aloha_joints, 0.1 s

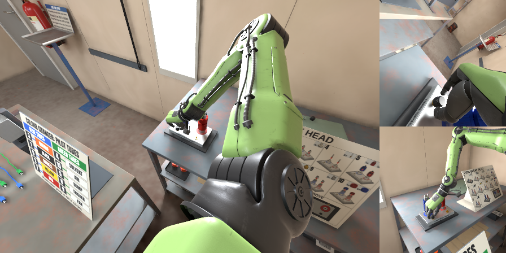R joints -52 114 116 -30 93, 441 -398 898, 7 -26 -96, 96 26 0, 16, tips 15 25 124, 15 69 125, 7 44 74, -10 41 65. Torso joints 720. Base. Head -52 50. Camera 97 -61 1470, 39 -51 -77, -79 -61 0
[-0.906, 1.997, 2.031, -0.517, 1.620, 0.17, 0.015, 0.025, 0.124, 0.015, 0.069, 0.125, 0.007, 0.044, 0.074, -0.010, 0.041, 0.065, 0.720, 0.000, 0.000, 0.000, -0.909, 0.873]

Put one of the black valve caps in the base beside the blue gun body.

[-0.907, 1.996, 2.031, -0.517, 1.620, 0.17, 0.014, 0.024, 0.124, 0.015, 0.069, 0.125, 0.007, 0.044, 0.074, -0.010, 0.041, 0.066, 0.721, 0.000, 0.000, 0.000, -0.909, 0.873]
